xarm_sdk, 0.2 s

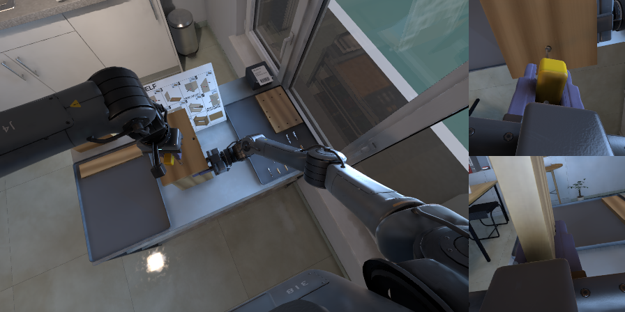R 460 43 196, 1 100 1, 100 -1 0, 20. L 461 64 412, 0 0 -100, -39 -92 0, 26. Base. Camera 209 -21 964, 30 -13 -94, -40 -92 0
right.set_servo_cartesian([460.3, 43.0, 196.1, -24.8, -89.3, -65.6])
right.set_gripper_position(183)
left.set_servo_cartesian([461.1, 64.1, 412.2, -180.0, 0.0, -23.0])
left.set_gripper_position(231)
base.move(0.0, 0.0, 0.0)

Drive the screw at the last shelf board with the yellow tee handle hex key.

right.set_servo_cartesian([460.7, 43.6, 196.0, -80.8, -89.6, -9.3])
right.set_gripper_position(0)
left.set_servo_cartesian([462.0, 63.7, 412.2, -180.0, 0.0, -22.5])
left.set_gripper_position(0)
base.move(0.1, 0.0, 0.0)
